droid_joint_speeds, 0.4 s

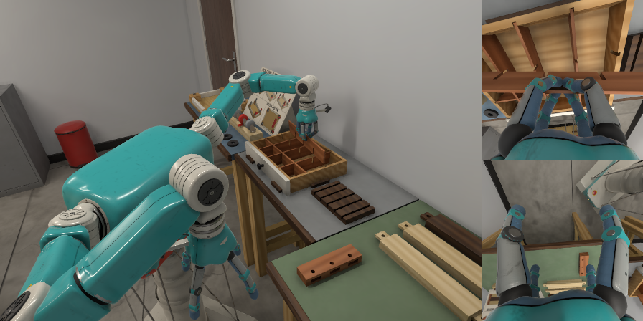R joints 96 64 -50 101 -70 115 155, 427 -246 249, 0 0 -100, 0 100 0, 126, tips 0 -73 123, 72 0 123, 0 72 123, -72 0 123. L joints 106 115 -97 106 -73 92 5, 340 554 140, 0 0 -100, 100 -8 0, 4, tips 0 8 121, 9 0 123, 0 -9 123, -9 0 122. Torso joints 330. Base. Camera 679 -535 710, -45 74 -50, 88 47 -10

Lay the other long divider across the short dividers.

[0.01, 0.00, 0.00, -0.01, 0.00, 0.01, 0.00, 0.00, 0.000, 0.000, 0.000, 0.000, 0.000, 0.000, 0.000, 0.000, 0.000, 0.000, 0.000, 0.000, 0.02, 0.15, -0.07, -0.03, -0.05, 0.01, 0.21, 1.00, 0.000, 0.000, 0.000, 0.000, 0.000, 0.000, 0.000, 0.000, 0.000, 0.000, 0.000, 0.000, -0.003, 0.000, 0.000, 0.000]
